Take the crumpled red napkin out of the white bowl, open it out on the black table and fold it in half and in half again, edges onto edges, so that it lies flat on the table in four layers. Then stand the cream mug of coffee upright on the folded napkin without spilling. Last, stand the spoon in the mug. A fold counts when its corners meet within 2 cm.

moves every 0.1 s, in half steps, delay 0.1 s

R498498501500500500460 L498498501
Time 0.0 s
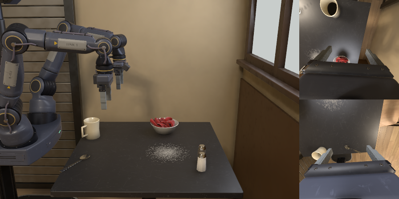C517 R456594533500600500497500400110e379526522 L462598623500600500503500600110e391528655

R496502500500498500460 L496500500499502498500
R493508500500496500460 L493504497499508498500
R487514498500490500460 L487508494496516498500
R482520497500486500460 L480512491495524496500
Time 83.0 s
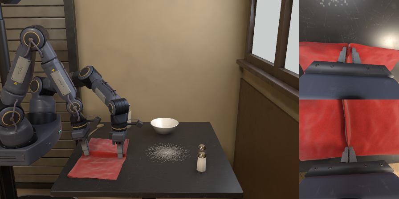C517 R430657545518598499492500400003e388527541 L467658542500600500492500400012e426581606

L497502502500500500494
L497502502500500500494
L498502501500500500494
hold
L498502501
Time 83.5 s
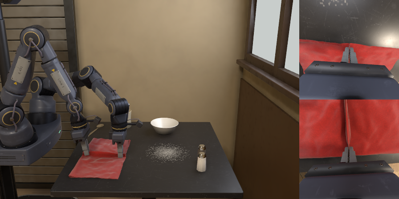C517 R430657545518598499492500400003e388527541 L467658542500600500493500400003e426581606

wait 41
R498490501 L498494501
R499478503 L498476501
R499470503 L498462501
R498468501 L497458502
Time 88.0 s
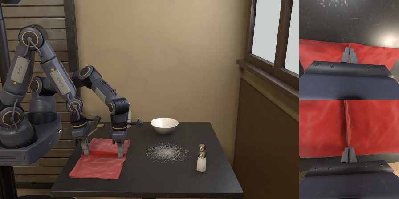C517 R430655545517598499492500400003e386526541 L467657542500600500492500400003e426581606

R498476501 L498470501
L499484503
hold
hold
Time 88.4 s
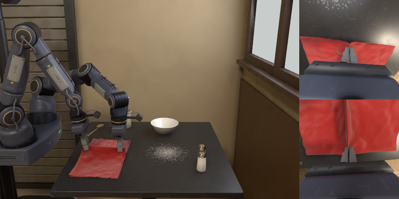C517 R430650545518598499492500400003e381524539 L467651542500600500492500400003e425578606

R498498501
L498498501
R497486495 L497486495497500499500
R496470486 L496470486494500499500
R496446474503500501500 L495442473490500495500
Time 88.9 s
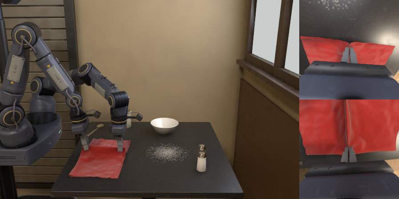C517 R430650545517598499492500400003e380524538 L467650541500600500492500400003e425577606

R496426463504500500500 L495422461486500492500
R494410457504500500500 L493408455483500492500
R492406453504500500500 L494402452483500492500
R494402452 L494396449483500492500
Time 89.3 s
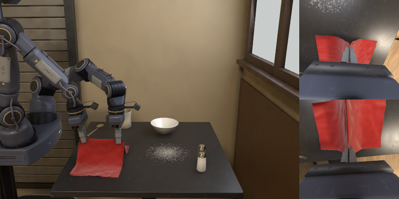C517 R429636538518598501492503400003e365521526 L467636534504599491492491401003e422571606

R494404452503500501500 L493400450483502492500
R494402457504500500500 L492404458482502494500
R495406465504500500500 L494408468485500495500
R500450507 L500452507497500502500
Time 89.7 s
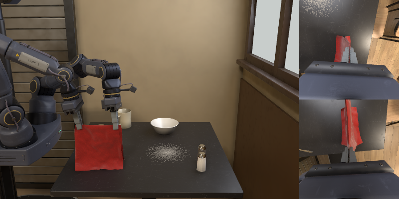C517 R428616528518598505492506400003e348524513 L465615524509597479491480403003e417566601

R504510556 L504510556513500513500
R508550589 L511552590519500519500e534516540
R510562595 L508564596517500516500e542508564
R507564590 L505564591510500508500
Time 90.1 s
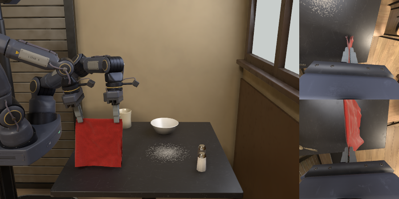C517 R429614535518598505493507400003e350523514 L467614532503599484492484402003e419566604

R504568587 L504566587505500504500
R504572587 L507572587
R507572583 L507572583
R505576584e576506592 L505574584
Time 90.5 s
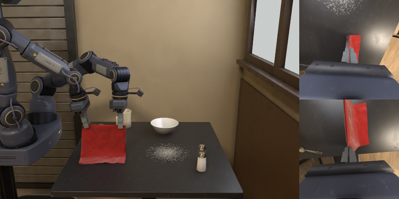C517 R431628553518598505492506400003e364521527 L468628549499599488493488401003e426565621

R506574581e574514596 L506574581
R505570577 L505570577
R506564570 L507564571
R505554561 L505552561
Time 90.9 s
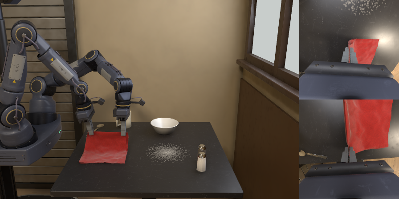C517 R432644569518598505492506400003e379524546 L470644566499599488493488401003e429566636

R504546556 L504548556
R503538547 L502538546
R501532539502500499517 L501532539500500500517
R500518523 L500518523
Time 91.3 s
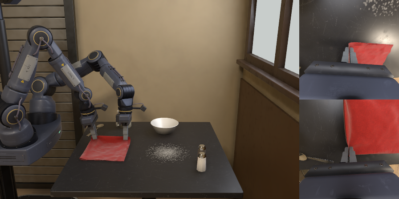C517 R434654581518598505492506400003e387529559 L471654577499599488493488401003e430568645

R499506510 L499508510
R499500503
hold
hold
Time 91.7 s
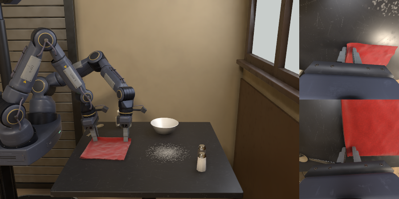C517 R434656584518598505492507401020e389531562 L471657580499599488493488401020e430568647

hold
hold
L498498501
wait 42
R500500512 L500500512
R502502529 L502502529
R501490539 L503490538
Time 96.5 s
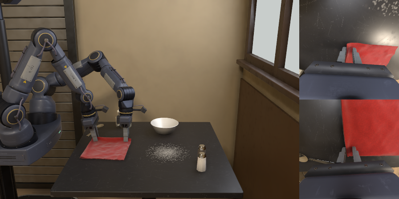C517 R434656585518598506492507401020e389531563 L471657581499599488492488401020e430568648

R501470535 L502470534
R499444522 L500442523
R500424512 L498424513
R499424506 L498424504
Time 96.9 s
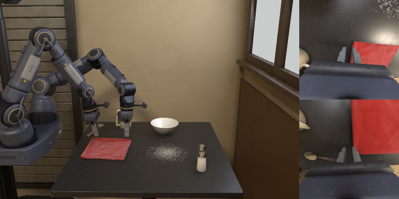C517 R434651591518598505492507401020e385529565 L472651588499599488493488401020e428565653

R499440503 L498440501
R500468500 L498468501
R500486500 L499486503
hold
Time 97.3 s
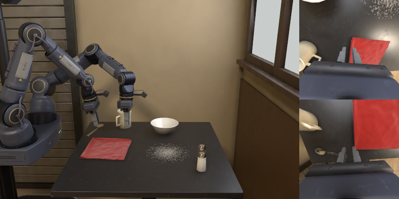C517 R435639592518598506493507401020e378525559 L472639589499599488493488401020e425559654

hold
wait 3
R497500499 L498500497
hold
R499500498
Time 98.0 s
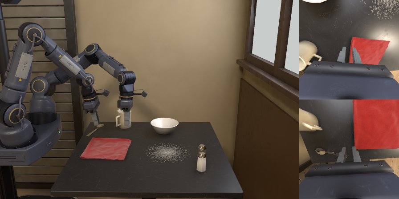C517 R435639592518598506493507401020e378525559 L472639589499599488493488401020e425559654

hold
hold
R497514492497500499512 L497514492504500500512
R497532483494502499500 L497530483509502499500
R498550473492502498500 L496550474513502499500
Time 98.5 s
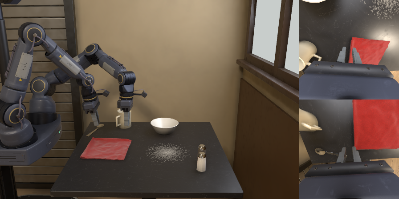C517 R435640592518598505493506400020e379525559 L472640588499599489493489401020e425560653

R496558472492502498500 L496558472515502498500e522532451
R497558476493502500500 L495558477512502497500e520534457
R498548485 L496550486508502497500
R499540494497500499500 L497540492
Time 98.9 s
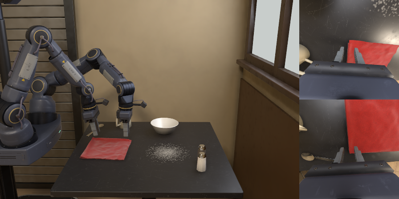C517 R434651587519598499491501400032e383529566 L471651583499600498491498400032e429565644

R499532498499500498500 L498534497502500499500
R498518501 L498518501
L498506501
R497502499
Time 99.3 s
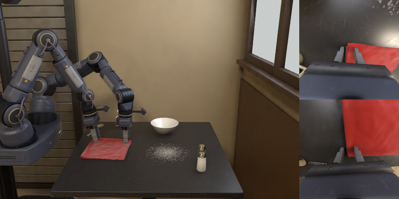C517 R434658586519598498491500400032e387532570 L471658582500600500491500400032e430568642

R499502498500500500468 L498502501500500500468
hold
hold
hold
hold
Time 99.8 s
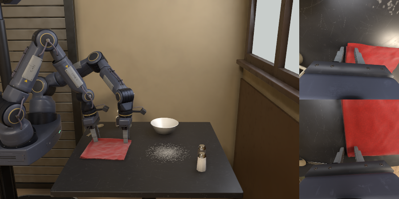C517 R434658586519598498491500400028e387533571 L471658582500600499490499400027e430568642

hold
hold
hold
R497500499 L498498501
R497484499 L498484501
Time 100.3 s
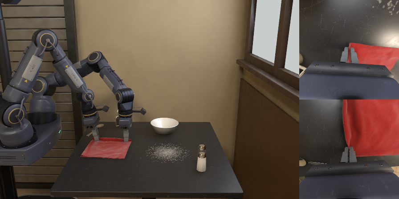C517 R434658586519598498491500400003e387533570 L471658582500600499490499400007e430568642

R497468499 L498468501
R497460499 L497458499
R498462501 L497462499
R498478501 L499478498
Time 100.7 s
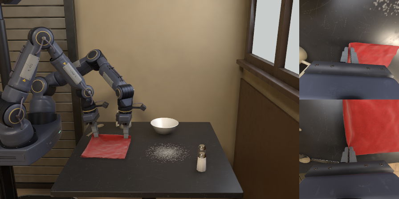C517 R434652586519598498491500400003e384530568 L471652582500600500490500400007e429566643

R500490500
hold
L498498501
hold
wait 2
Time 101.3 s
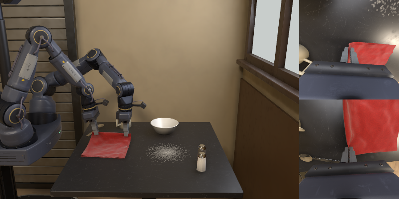C517 R434650586519598498491500400003e382529566 L471650582500600500490500400007e429565643

L498498501
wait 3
R497514499 L498514501
R497526499 L498528501
R498532501 L498534501
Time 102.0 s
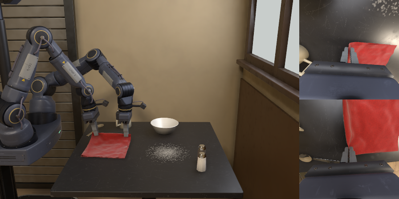C517 R434652586519598498491500400003e383529567 L471652583500600500490500400007e429565643

R498528501 L499528498500500500510
R497516499 L499516498500500500508
hold
hold
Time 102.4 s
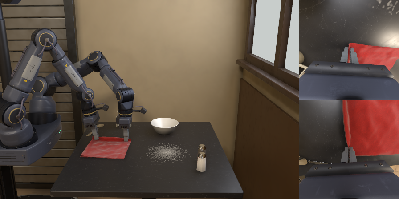C517 R434657586519598498491500400003e386532570 L471657582500600500490500400013e430568642

L500498500
L512498500
L522498498
L528500496
